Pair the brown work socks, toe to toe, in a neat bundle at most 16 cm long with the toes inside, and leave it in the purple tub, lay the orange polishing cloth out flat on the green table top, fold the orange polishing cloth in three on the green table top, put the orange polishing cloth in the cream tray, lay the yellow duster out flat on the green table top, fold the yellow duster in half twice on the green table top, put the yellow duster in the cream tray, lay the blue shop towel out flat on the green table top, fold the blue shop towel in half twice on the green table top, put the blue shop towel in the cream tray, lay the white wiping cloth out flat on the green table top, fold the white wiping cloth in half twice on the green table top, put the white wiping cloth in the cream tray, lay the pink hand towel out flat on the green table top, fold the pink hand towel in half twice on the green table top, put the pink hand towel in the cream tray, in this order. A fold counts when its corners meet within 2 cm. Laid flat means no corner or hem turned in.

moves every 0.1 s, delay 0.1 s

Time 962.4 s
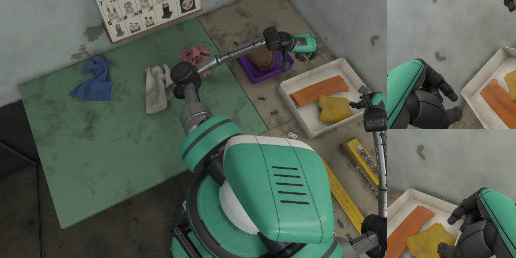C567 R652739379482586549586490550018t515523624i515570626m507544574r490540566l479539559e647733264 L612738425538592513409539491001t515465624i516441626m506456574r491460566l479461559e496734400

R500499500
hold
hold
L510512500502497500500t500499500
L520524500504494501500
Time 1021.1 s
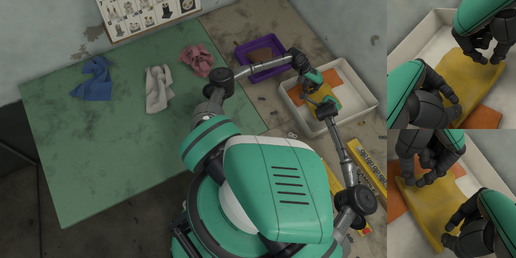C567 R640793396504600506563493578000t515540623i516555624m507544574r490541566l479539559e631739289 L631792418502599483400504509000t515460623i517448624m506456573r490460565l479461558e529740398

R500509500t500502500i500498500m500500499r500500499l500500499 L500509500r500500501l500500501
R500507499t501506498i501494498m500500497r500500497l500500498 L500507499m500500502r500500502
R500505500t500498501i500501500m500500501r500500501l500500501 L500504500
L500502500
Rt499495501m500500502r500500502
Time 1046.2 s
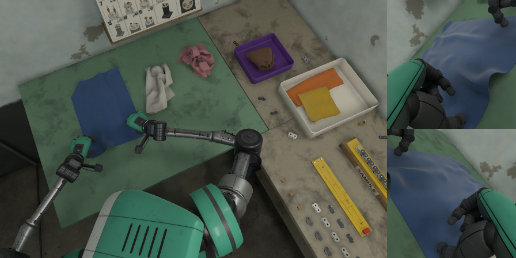C567 R438797376477596516421472555018t515523624i515569625m506544574r490540566l479539560e551746338 L396797355501596528498528404018t515477624i515430625m506456575r490460566l479461560e361752240

Rt501494501e496488492 L500507500e510487498
Re496488492 Lt500504501e510487498
Re495487492 Le510487498
R501506499e495488492 Le510487499
Rt501495501e495488492 L499506500e510487499
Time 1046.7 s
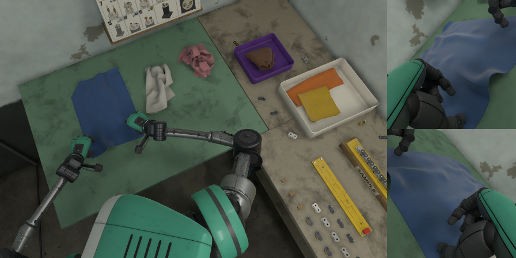C567 R438797376478596516421472555018t515524624i515569625m506544574r490540566l479539560e548738335 L396797355501596528498528404018t515476625i515430625m506456575r490460566l479461560e365744240

Re495491493 Le509490500
Re496493495 Le508493500
Re497496496 Le506496500
R500505500
Re498499497 Lt500503500e504499500
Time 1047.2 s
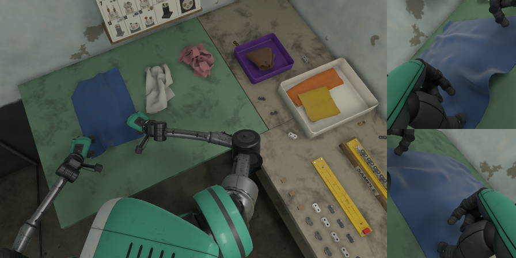C567 R438797376477596516421472555017t515524624i515569625m506544574r490540566l479539560e547734333 L396797355501596528498528404018t515476625i515430625m506456575r490460566l479461560e368739240

Rt500495501
L500505501
hold
Lt501503501
Rt501495501
hold
L499506501
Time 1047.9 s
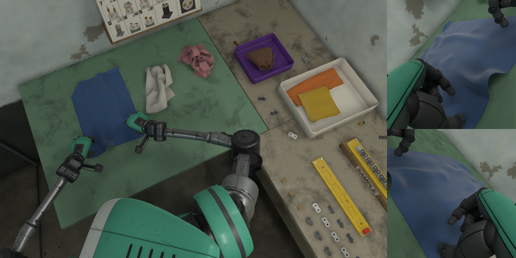C567 R438797375477596516421472555017t514524624i515569625m506544574r490540566l479539560e546733332 L396797355501596528498528404018t515476624i515430625m506456575r490460566l479461560e368739240

R501507501t502495501 L498507500
R503508499 L499509498500500501500
R505508496499499500500 L500509494499501501500
R508508491499499499500 L502509489t501504501
R511507485499499498500 L505508483498501500500
R514506478t501490502 L508507477t501510502
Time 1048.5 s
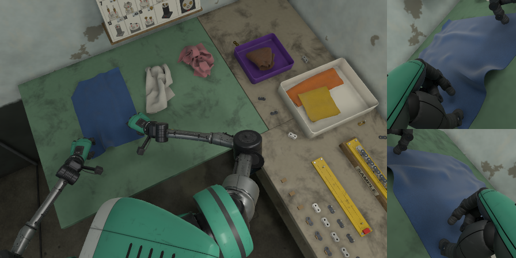C567 R441798373478596515420473554012t515529624i515569625m506544574r490540566l479539560e549733331 L397798351500596527497527404010t515468623i515430625m506456575r490460566l479461560e368739237

R516506475498499498500t501488502 L510506474498501500500t502513502
R516506474 L512506473498501500500t502514502
R515506473498500498500t501487502 L513506472t502516502
R516506470498500498500t501486501 L514506470497500500500t501515502
R517507466 L516507466t501516502
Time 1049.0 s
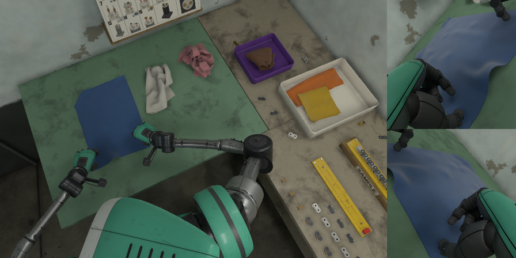C567 R448798360480597513419476554014t515527624i515569625m506544574r490540566l479539560e558733327 L403798338500597524496524403013t515471623i515430625m506456575r490460566l479461560e366739228

R519507464498499498500t501486501 L517507464497500500500t501516503e497498478
R520507462 L519507461
R520507462498500498500t501486502e518497489 L519507461497501500500t502516503
R519507462498500498500 L518508462
R518507465 L516508465497500500500t502516502
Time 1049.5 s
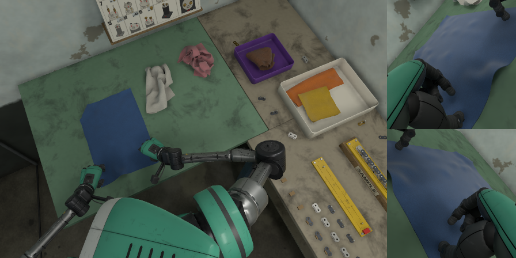C567 R457798342482598512418479554016t515525624i515569625m506544574r490540566l479539560e567732322 L412798320500598522495522403015t515473624i515430625m506456575r490460566l479461560e364737217

R516507469499500498500t502487502 L515509468497500500500
R514507474498500498500 L513509473t503516502
R511508481498500498500 L510509479498501499500t503517502
R507508487498499498500 L506508486497500499500
R504507493 L502508492
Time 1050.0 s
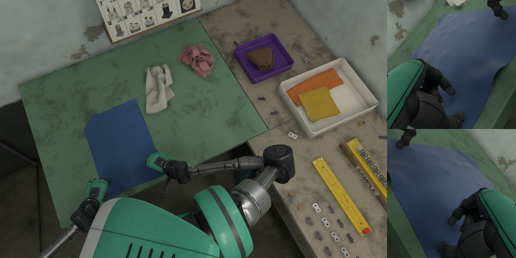C567 R463798331485598510417482553016t514525624i515569625m506544574r490540566l479539560e572731318 L418798309501598518494518402015t514473624i515430625m506456575r490460566l479461560e364736211

Rt503488502 Lt504518502
R502507499 L500508498500500500500
hold
hold
R505507493t503487502 L503509492t503518501
R508508487 L505509486
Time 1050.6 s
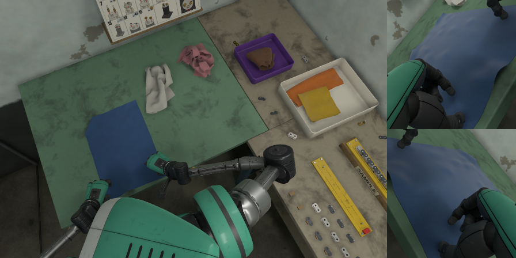C567 R463798331485598509417483553016t515525624i515569625m506544574r490540566l479539560e573730318 L418798309500598518494518402016t515475624i515430625m506456575r490460566l479461560e364736210

R509508485 L506509483
R508508487 L506508485
R506507490 L504508489
R504507493 L503508492
Rt504485502 Lt504515501
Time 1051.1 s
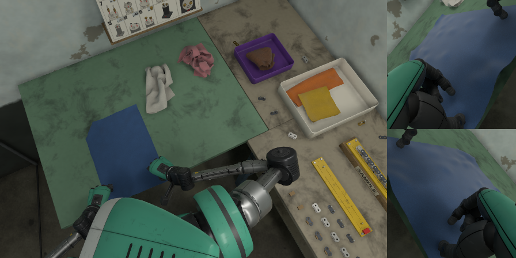C567 R466798325485598509417482553015t515526624i515569625m506544574r490540566l479539560e575730316 L421798303500598518494518402019t515477624i515430625m506456575r490460566l479461560e365735207

hold
Rt504485501 Lt504514501
Rt503485501 Lt504513502
R502508499t503485501
Lt504512502
hold
R503504498501501502500 L500505498502500500500
R503497498503501505500t502486502 L500499497505500499500t504512501
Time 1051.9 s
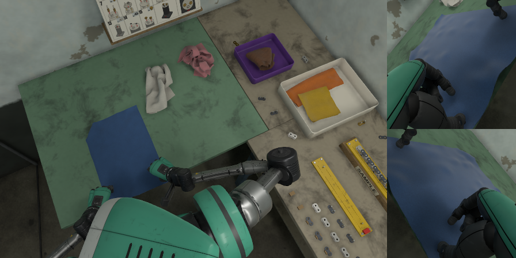C567 R466798325485598509417482553017t516524624i515569625m506544574r490540566l479539560e575729316 L421798302500598518494518402018t515477624i515430625m506456575r490460566l479461560e364735207

R504493498505500507500 L499494496509499499500t503511501
R504491498506500509500t500492501 L499492496511499499500
R505493497507500510500t498507499 L500493494513500499500t498495500e500491486
R508497494508500512500t498512499 L500497491514500499500t497490499
R511500491509500513500t498511499 L501500486516500499500t497490499
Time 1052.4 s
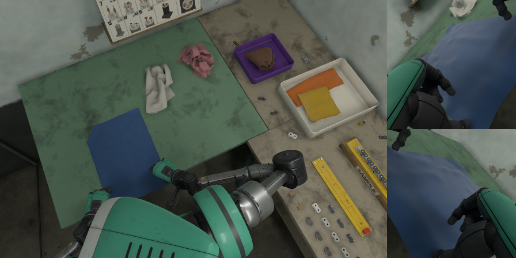C567 R468795324472594518421466551026t516516625i515569625m506544574r490540566l479539560e581727311 L421795300502594534495534406026t517484625i515430625m506456575r490460566l479461560e365731200

R514502488509500514500t499506499 L502501482517500499500
R515502487509500514500 L503501480517500499500
R515502487509500514500 L503502482517500499500
R512504490509500513500 L502504485515500499500
R509508493507500511500 L501508489513500499500
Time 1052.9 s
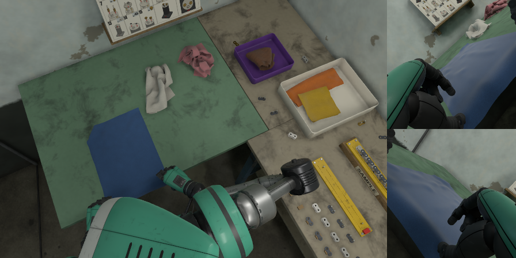C567 R474795319451581532432442544017t515524624i515569625m506544574r490540566l479539560e586725304 L422794293503581559495559419018t515476624i515430625m506456575r490460566l479461560e367729191

R506512495506500510500 L500513492511500499500
R505516496506500509500 L500517494511500499500
R504518496506500508500 L500518495510500499500
R503516497505500508500e491517498 L500515496510500499500
R502510499504500507500 L500510498508500500500
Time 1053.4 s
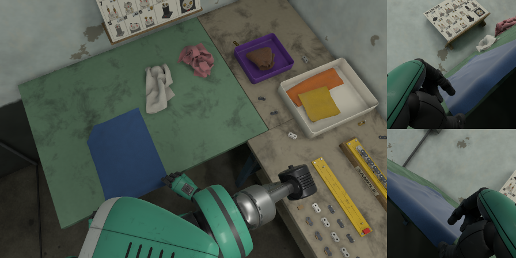C567 R477801317439568540442427537017t515524624i515569625m506544574r490540566l479539560e583733302 L422801290504568573496573432018t515476624i515430625m506456575r490460566l479461560e372736190

R500504501 L500505500
R497501503 L500501504
R495499505 L499500507
R493500507 L499500510
R491500508 L499500511
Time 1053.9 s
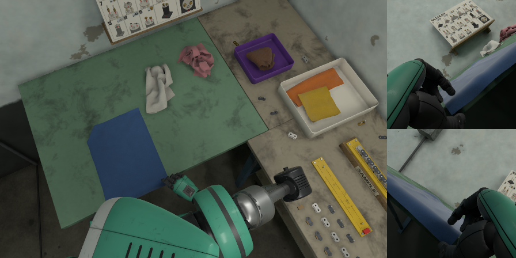C567 R475803318436564542446423535017t515524624i515569625m506544574r490540566l479539560e582735302 L422803291504564577496577436018t515476624i515430625m506456575r490460566l479461560e373739191

R492500506 L499499510
hold
hold
L501500500
hold
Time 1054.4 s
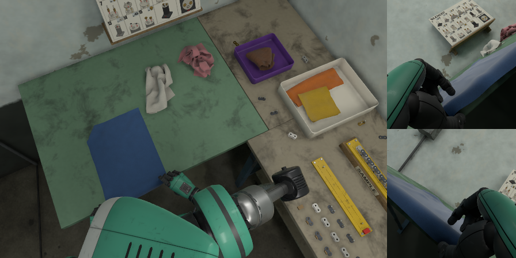C567 R473803320436564542446423535017t515524624i515569625m506544574r490540566l479539560e581736303 L422802294504564577496577436018t515476624i515430625m506456575r490460566l479461560e373740192

R501500500t500496500i500504500 L500500499t500503500i500497500
R504500498 L501500496
R508501496 L502501493t500504500i499496500
R509501496t500496500i500504500 L503501493500500499500t500504500i499496500
R506502498500501500500t500497500i500503500 L502501495
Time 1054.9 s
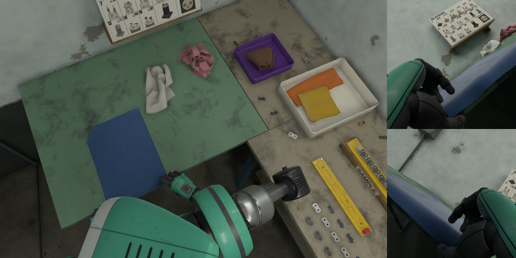C567 R475803319436564541446423535023t515520624i515573625m506544574r490540566l479539560e582735302 L423803293504564577496577436024t515480624i515427625m506456575r490460566l479461560e373739191

R501503500t500494500i500505500 L500502499t500505500i500495500
R498504502t500498500i500502500 L499504502t500502500i500498500
R496504504t500494500i500506500 L499504505t500506500i500494500
R495504505 L500503507
R494502505 L500502509
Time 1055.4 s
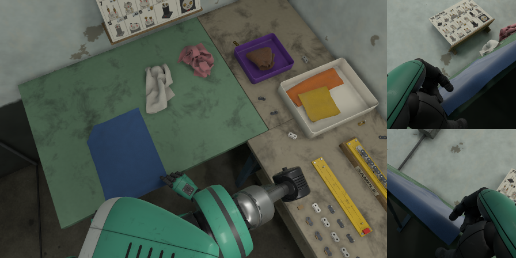C567 R475805319436564542446423535033t515514624i515580625m506544574r490540566l479539560e581736302 L423804293504564577497577436033t515486624i515420625m506456575r490460566l479461560e374741192

R493500505 L500500509
R492499505 L500499508
R493498505t500502500i499497500 L500498507t500498500i500503500
R497497503t501506500i500496500m500500499l500500499 L500498504t501494500i501505500m500500499r500500499l500500499
R500496501t500504500i500498500m500500499 L501496501t500497500i500502500r500500499
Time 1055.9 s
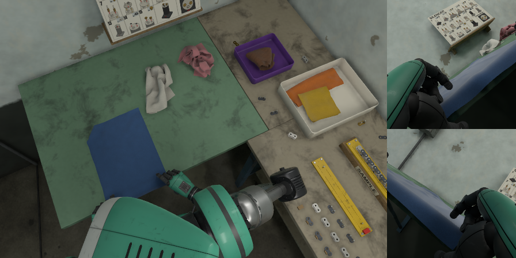C567 R472805322436564542446423535035t515513624i515581625m506544574r490540566l479539560e580738303 L423804297504564577497577436035t515487624i515420625m506456575r490460566l479461560e375742193

R502496499i500498500m501500500 L501495499i500501500
R502495498t500505500i500494500m500500499r500500499l500500499 L500494498t500495500i500506500m500501499r500500499l500500499
R503493497t500503500i500495500m500500501r500501500l500500501 L500494496t500496500i500504500m500501500r500500501l500500501
R504492497t500503500m499500500l500500501 L500493494i500503500r500500501l501500500
R504495497m500500501r500500501 L500495495m500500501l500500501
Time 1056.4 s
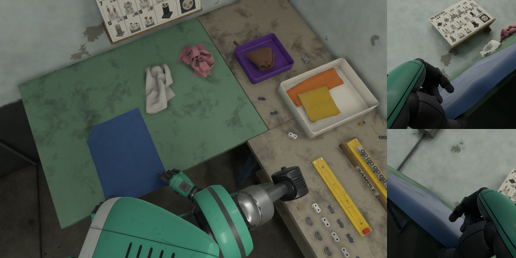C567 R473802321436564542446423535025t515519624i515574625m506543574r490540566l479539559e581735303 L423802296504564577497577436025t515481624i515425625m506457574r490460566l479461559e374740192

R502498499 Lt500497500i500503500
Lt500499500i500500501
Lt500501500i500499500
Li500499500
Lt500501500
